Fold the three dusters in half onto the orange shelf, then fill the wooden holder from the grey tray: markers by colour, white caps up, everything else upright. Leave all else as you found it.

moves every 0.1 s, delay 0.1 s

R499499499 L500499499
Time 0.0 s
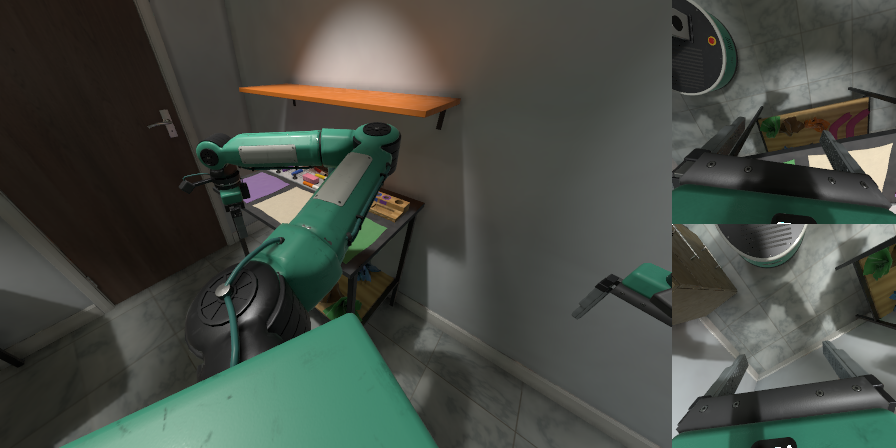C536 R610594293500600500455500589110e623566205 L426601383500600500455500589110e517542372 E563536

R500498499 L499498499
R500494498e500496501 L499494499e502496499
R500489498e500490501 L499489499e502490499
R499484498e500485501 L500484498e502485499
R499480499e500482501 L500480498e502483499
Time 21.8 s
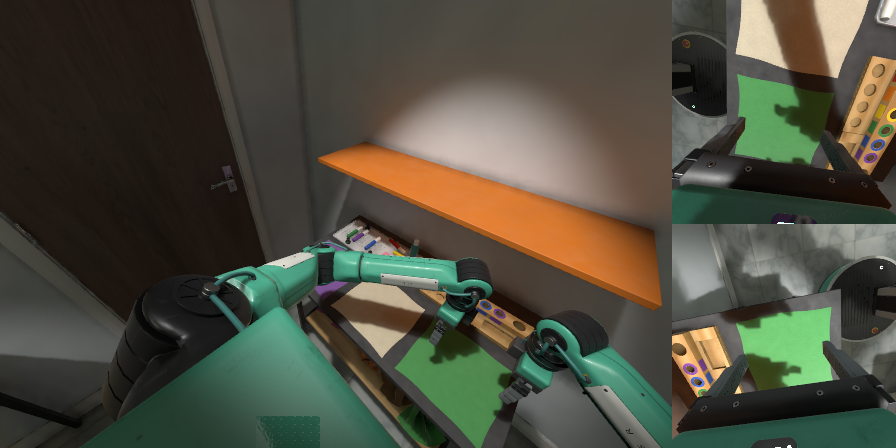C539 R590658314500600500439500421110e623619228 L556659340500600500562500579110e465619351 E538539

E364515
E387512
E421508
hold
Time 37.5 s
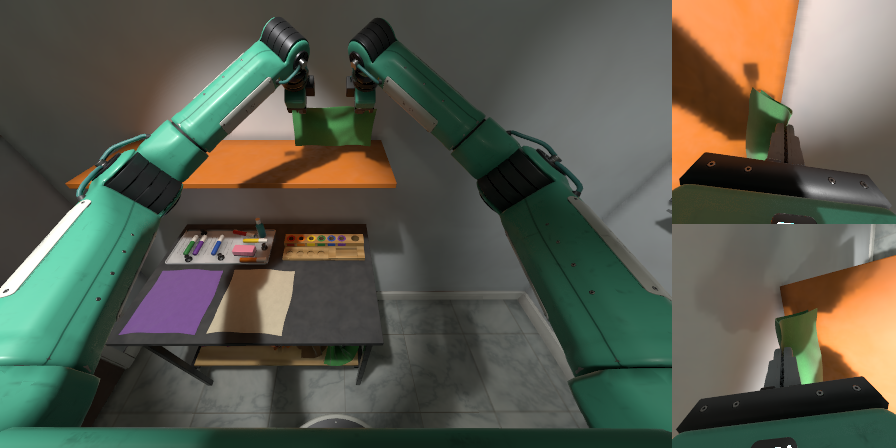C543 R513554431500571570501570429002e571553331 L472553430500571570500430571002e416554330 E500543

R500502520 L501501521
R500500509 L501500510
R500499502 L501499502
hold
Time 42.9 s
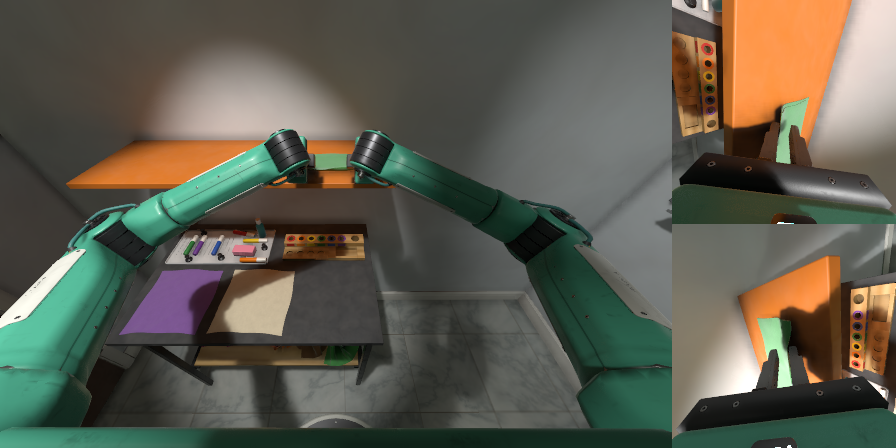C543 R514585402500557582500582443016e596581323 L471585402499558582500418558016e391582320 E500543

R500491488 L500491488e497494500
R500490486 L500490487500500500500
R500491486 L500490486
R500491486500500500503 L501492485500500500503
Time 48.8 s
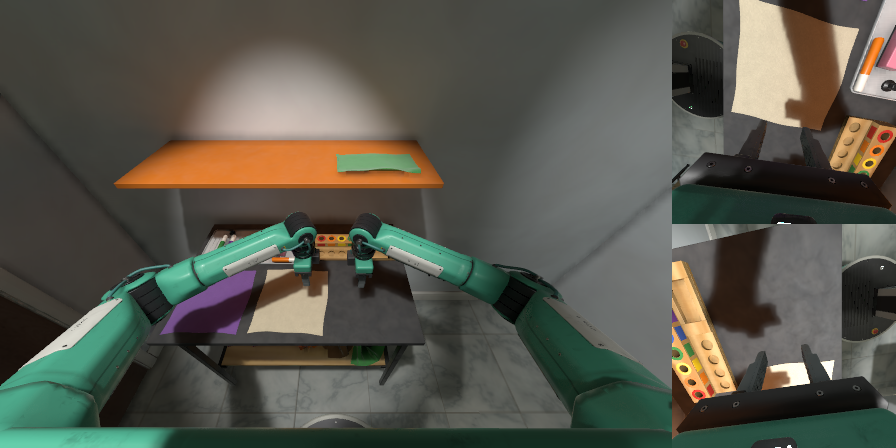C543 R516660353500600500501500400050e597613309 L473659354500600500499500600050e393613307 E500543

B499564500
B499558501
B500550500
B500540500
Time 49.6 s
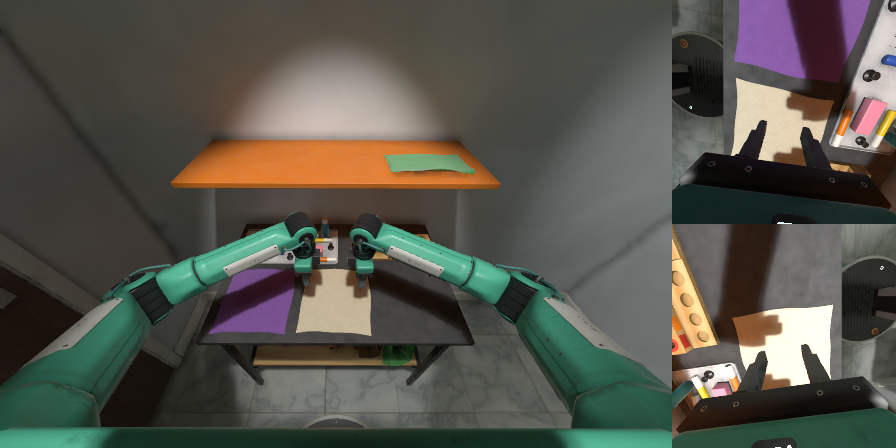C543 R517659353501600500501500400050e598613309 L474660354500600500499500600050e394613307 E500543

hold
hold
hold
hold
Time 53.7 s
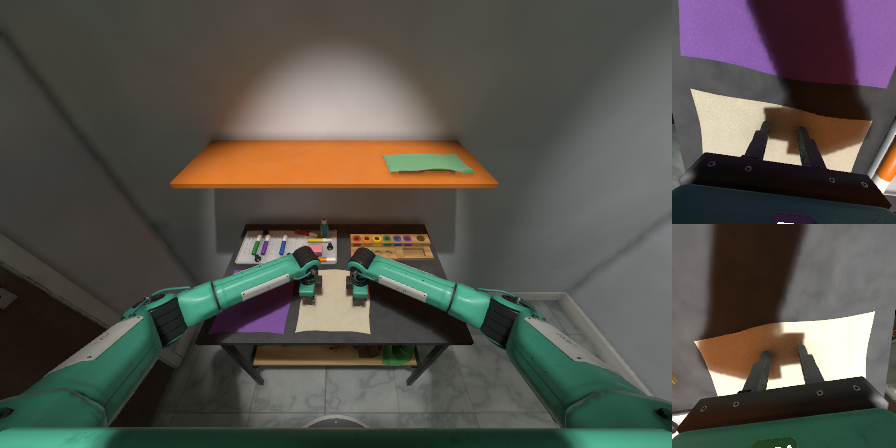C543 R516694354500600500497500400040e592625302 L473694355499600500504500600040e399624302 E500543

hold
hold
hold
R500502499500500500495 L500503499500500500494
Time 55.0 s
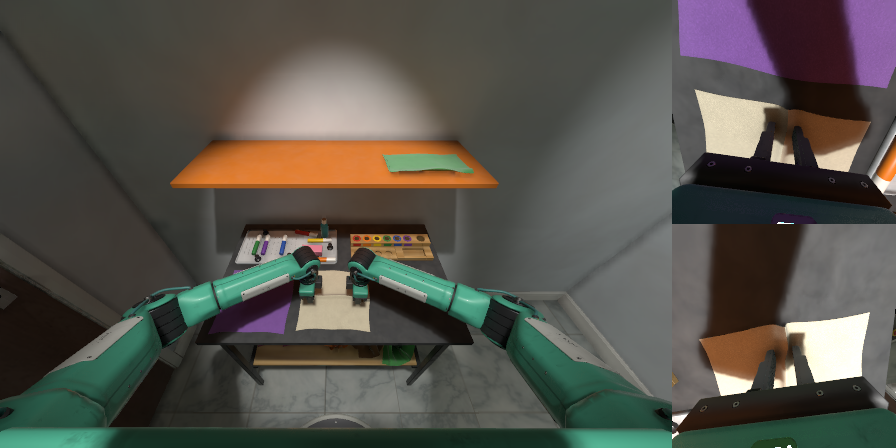C543 R516694354500600500496500400020e592625302 L473694355500600500504500600020e399624302 E500543

hold
hold
R501502499500500499494 L499502499500500500495
hold
L499503499
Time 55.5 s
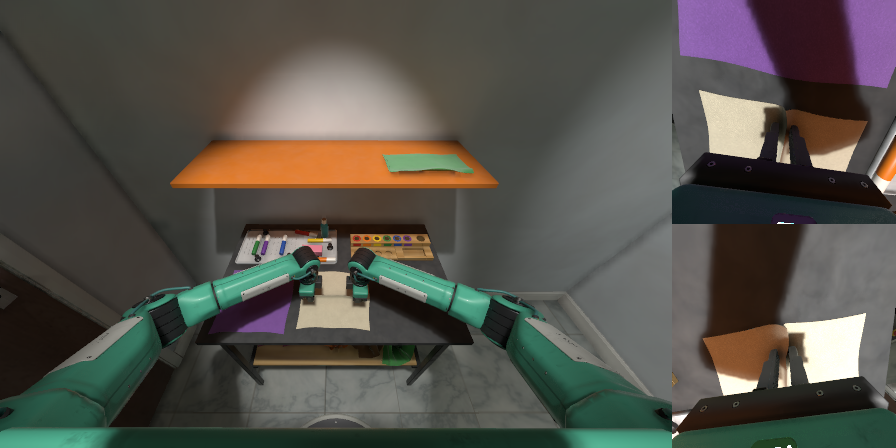C543 R516694354500600500497500400015e592625302 L473694355500600500504500600016e398624302 E500543

hold
R501502500500500500495 L499502499500500500494
hold
hold
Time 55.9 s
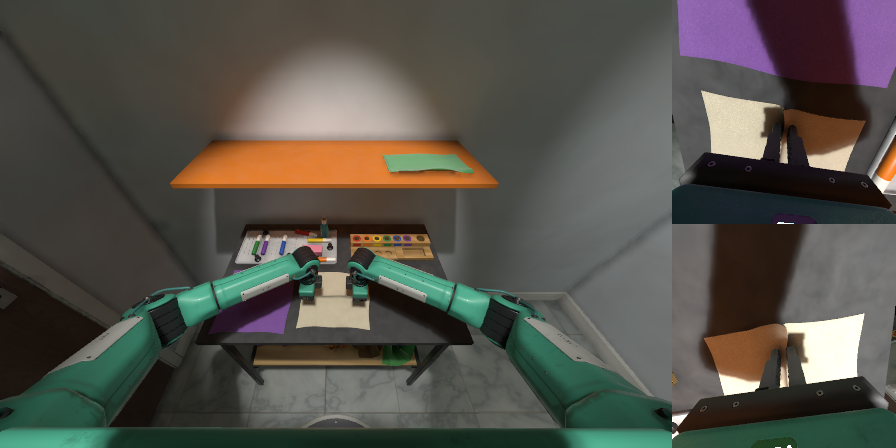C543 R516694354500600500497500400011e592625302 L473694355500600500504500600010e398624302 E500543

L500503499
R500502499500500500497 L500503499500500500497
R500502499500500500497
L499502499
hold
R500502499500500500495 L499502499500500500495
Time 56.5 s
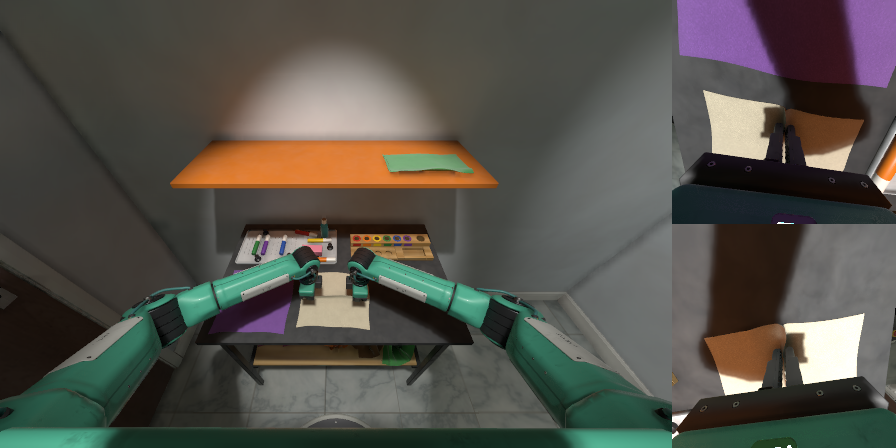C543 R516694354500600500497500400006e592625302 L473694355500600500504500600005e398624302 E500543

hold
hold
L499503499
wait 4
R500496500 L499497499
R500489500 L499490499
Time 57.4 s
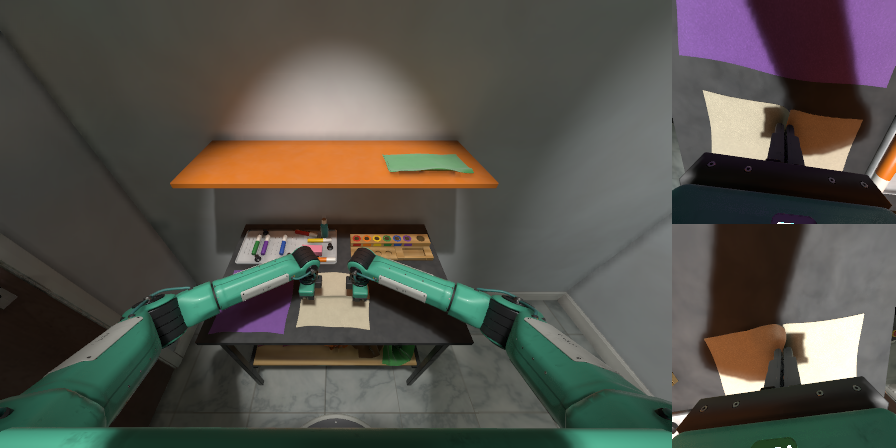C543 R516694354500600500497500400002e592625302 L473694356500600500504500600002e398624302 E500543

R500479500 L500480499500499500500
R500472499500499500500 L500472498
R500469499 L500470497500499501500
R500470500 L500471498499499501500
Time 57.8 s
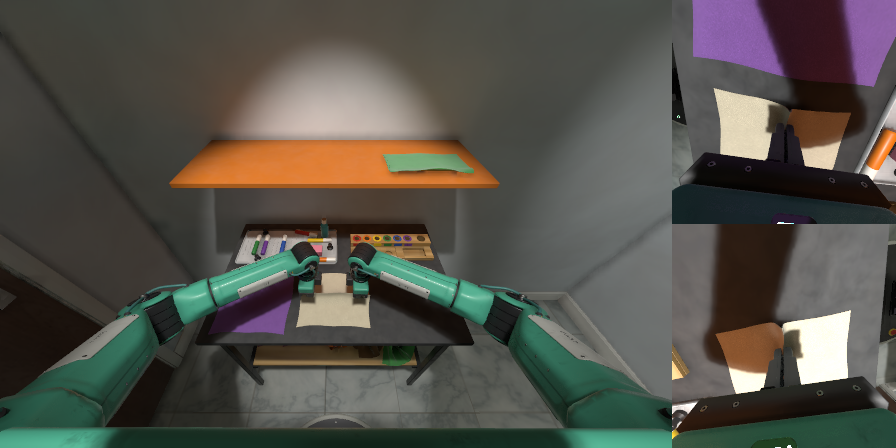C543 R516685354500600500497500400002e594622303 L473686355500600500503500600002e396621302 E500543

R500471500500499500500 L500471499499498500500
R500471500 L500470500
R500470500500499500500 L500470499500499500500
R501470500 L501470499
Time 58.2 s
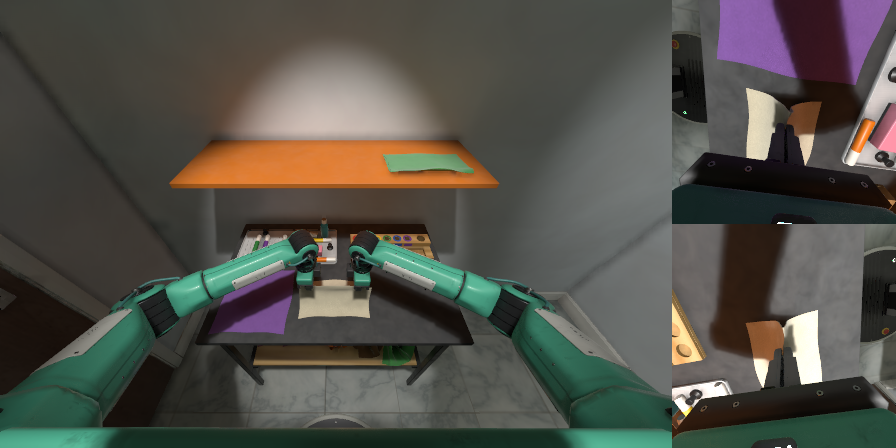C543 R516673354500600500498500400002e596618306 L473674355500600500501500600002e395618305 E500543

R501470500500499499500 L501470499501499500500
R500468500502499499500 L501468499502499500500
R498463500505499500500 L500463500506499500500
R498458501509500500500 L500458502509500500500
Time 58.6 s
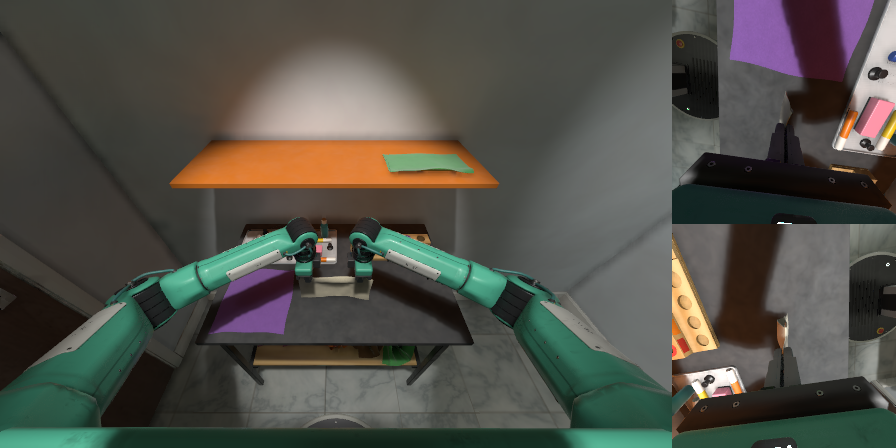C543 R516661354500600502500502400002e597614308 L473661355500600502500498600002e393614307 E500543

R499455502512500500500 L500455503511500500500
R500454503512500500500 L501455503512500500500
R501454503512500500500 L501455503512500501500
R501454504512500500500 L501455504512500501500
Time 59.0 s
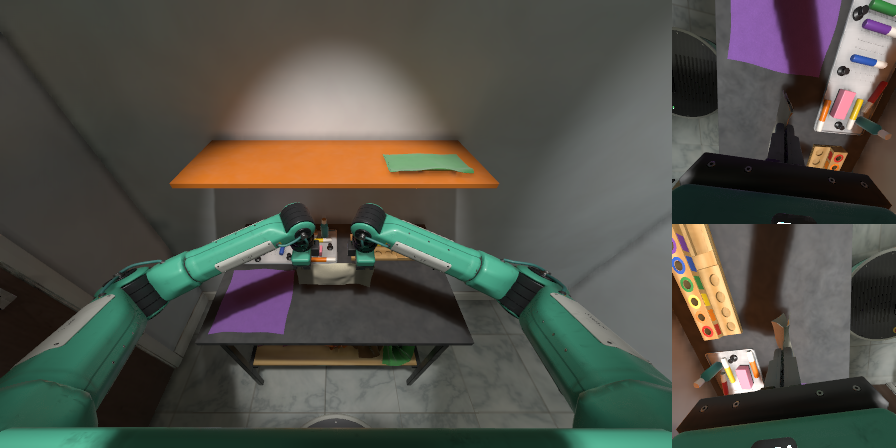C543 R515642356500598518500518402002e600607311 L473643356500598518500482598002e390607310 E500543

R500455503512500500500e504479509 L500455503512500500500e496480509
R500454503512500500500 L500455502512500500500
R500455502512500500500 L500455501512500500500
R500455502512500500500 L500455501512500500500
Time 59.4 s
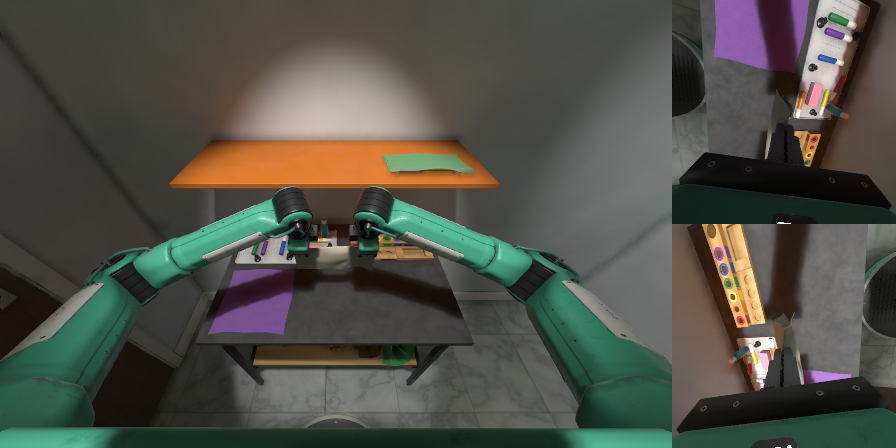C543 R516623358500594535500535406002e601599315 L473624358499594535500465594002e389599313 E500543

R501455503512500499500 L499454502512500500500
R500454504512500500500 L499454504512500500500
R500454505512500500500 L499454505512500500500
R499455506511500500500 L500454505511500500500
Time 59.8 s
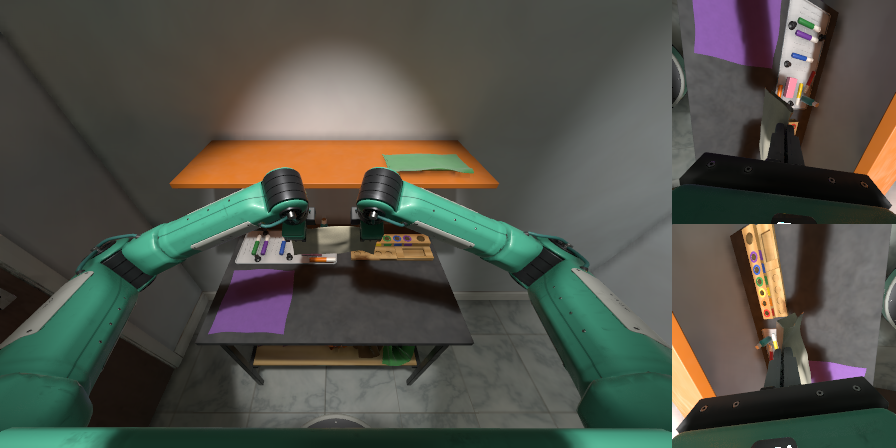C543 R516605359500586550500550414002e601591319 L473605359499587550500450587002e389592316 E500543

R499455506509500500500 L501453506509500500500e504475510
R500455507506500500500 L502454507507500500500e507472511
R500456508505500500500 L501454508505500500500
R500456508505500500500e495473508 L501455507505500500500
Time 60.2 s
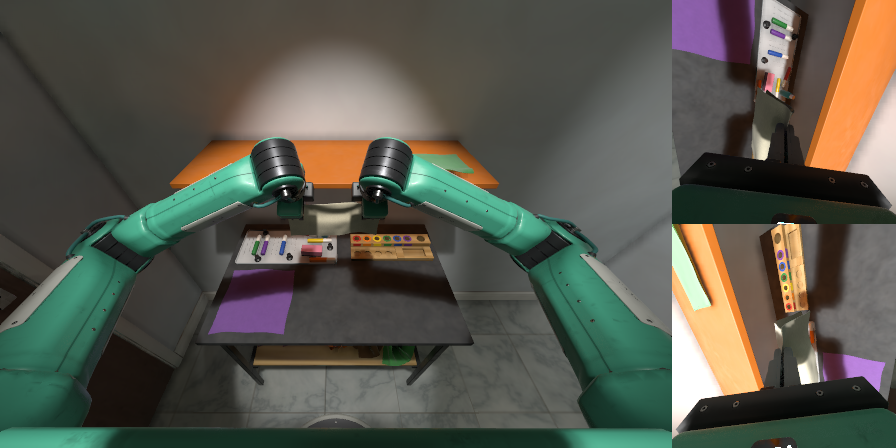C543 R516586363500580560500560420002e598581322 L474586362500580560500440580002e391581321 E500543

R500455508505500500500 L500456507505500500500
R501455508505500500500 L501456508505500500500e502468506
R501456510506500500500 L501457512505500500500e499462504
R500458514506500500500e499468503 L501458516506500500500e500465503
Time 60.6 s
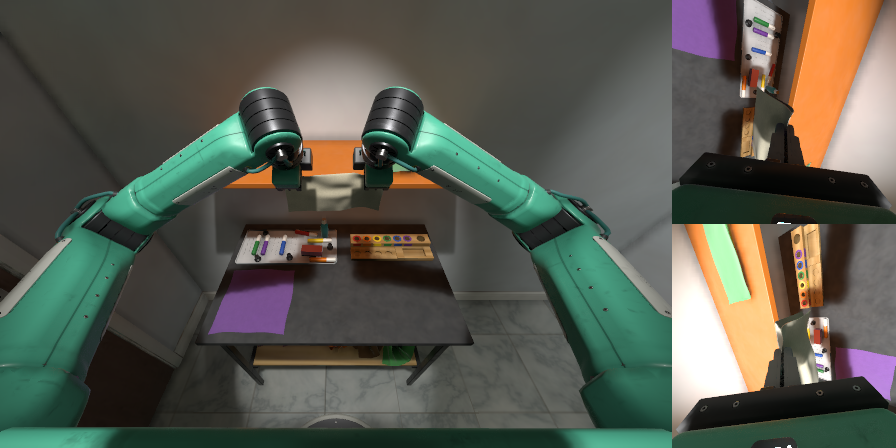C543 R516568366500576565500565424002e596570325 L474568366499576565500435576002e393568323 E500543

R500462520506500500500e502464501 L500462523506500500500e504477503
R501468527505500500500e500471500 L500467529505500500500e507484504
R501476532503500500500 L500475534e508487503
R499483535 L500482536502500500500
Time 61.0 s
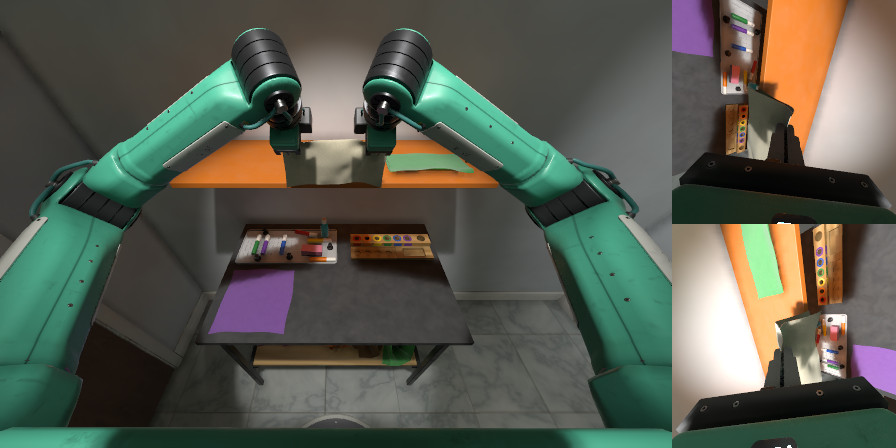C543 R516553376500571570500570429002e596558326 L474553377499572570500430572002e395559325 E500543

R499491537 L499490537
R499497538 L499496537
R500500539 L500501538
R500502539 L501502538
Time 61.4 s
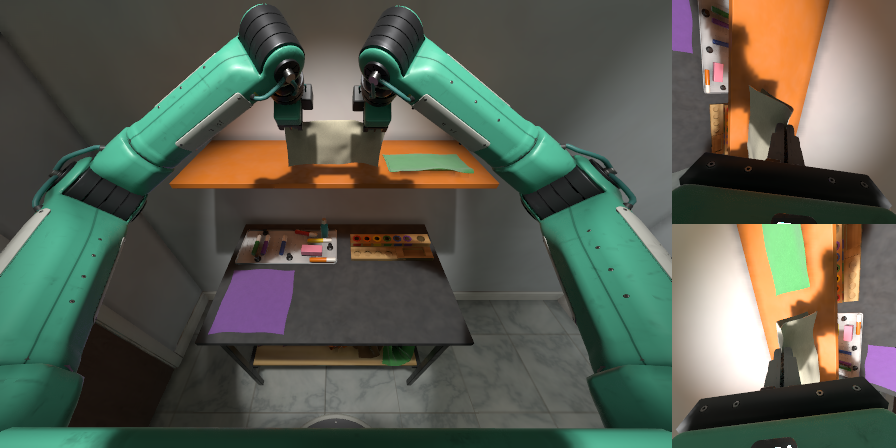C543 R515551392500571570500570429002e591556327 L473550393499571570500430571002e399557326 E500543

R500502539 L501503539
R500502539 L500504539
R499502539 L500505539
R499503539 L500505539
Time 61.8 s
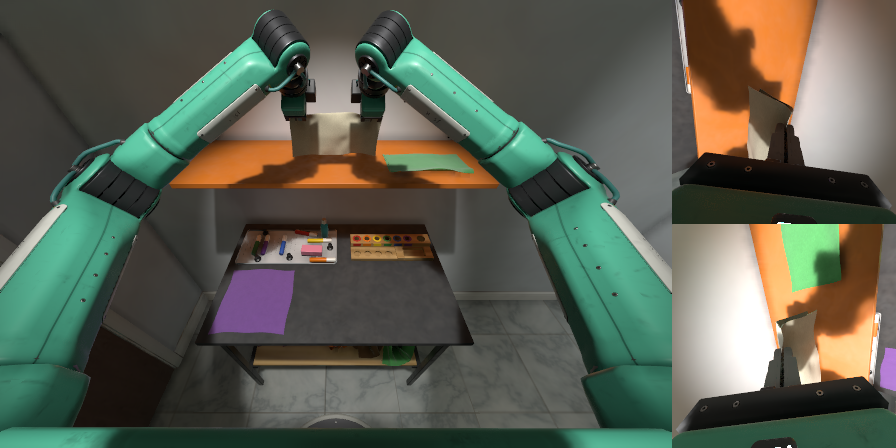C543 R515552409500571570500570429002e585555329 L473552410499571570500430571002e405556328 E500543

R500504539 L500504540
R502504539 L499504540
R502504539 L499504538
R501503538 L500504536
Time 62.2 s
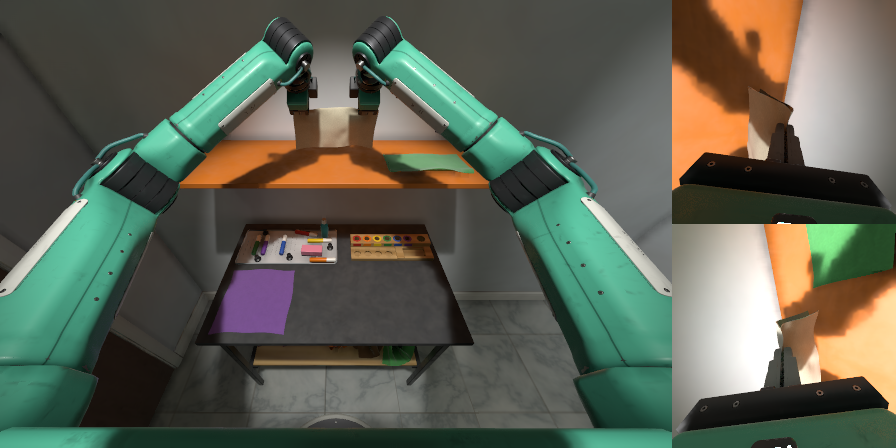C543 R516553426500571570500570429002e576554330 L473554427499571570500430571002e414554330 E500543

R500502531 L501503530
R500501522 L501502521
R500501510 L501500510
hold
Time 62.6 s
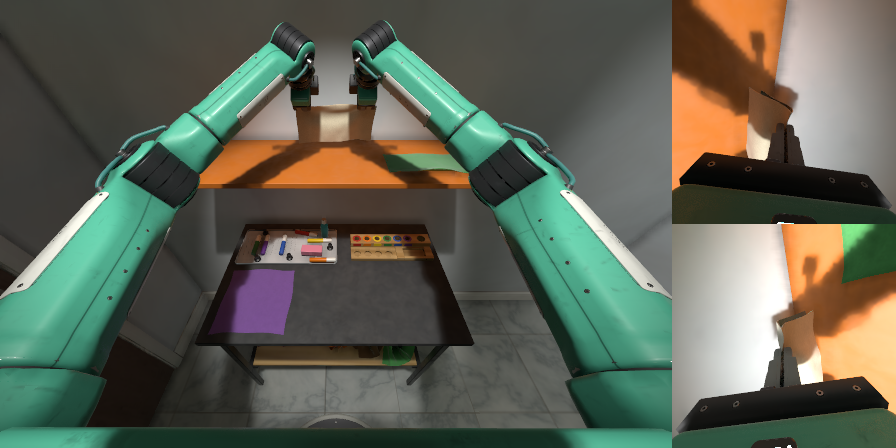C543 R516555438500571570500570429002e569551331 L473555439499571570500430571002e422552331 E500543

R500499498
hold
hold
hold
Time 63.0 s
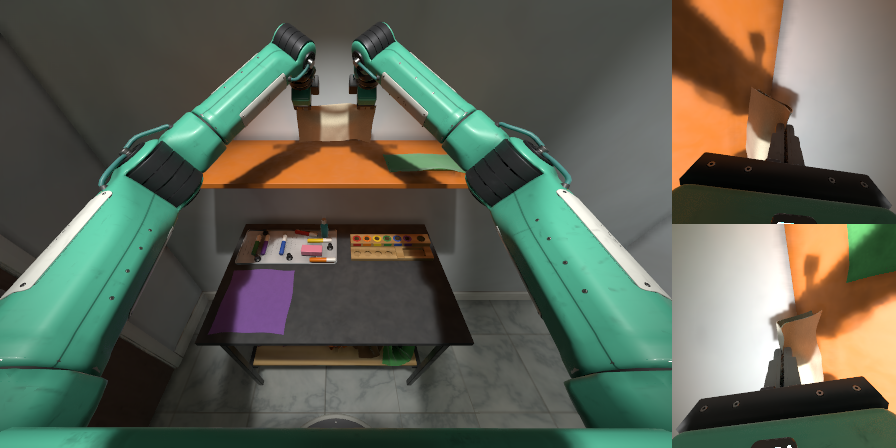C543 R516555439500571571500571429002e569551331 L473555439499571571500429571002e422552331 E500543

hold
hold
hold
hold
